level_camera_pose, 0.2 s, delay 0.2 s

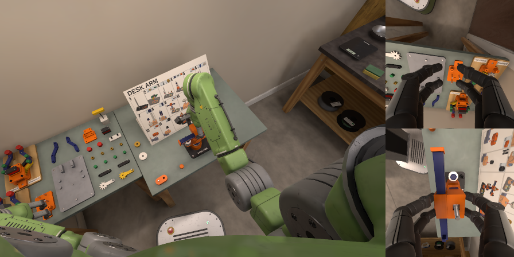R 21 670 378, 1 100 0, -50 0 86, 50, tips 18 -33 146, 18 33 146, -18 33 146, -18 -33 146. L -553 732 54, -11 98 14, -79 0 -61, 27, tips 18 21 146, 18 -22 146, -18 -22 146, -18 21 146. Base. Camera 865, 0 87 49, 100 0 0
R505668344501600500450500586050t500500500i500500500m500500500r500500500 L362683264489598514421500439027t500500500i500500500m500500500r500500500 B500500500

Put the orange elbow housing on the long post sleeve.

R505669344501600500450500586034t500520494i501468490m501468489r501531489 L362683263m500501500r500499500
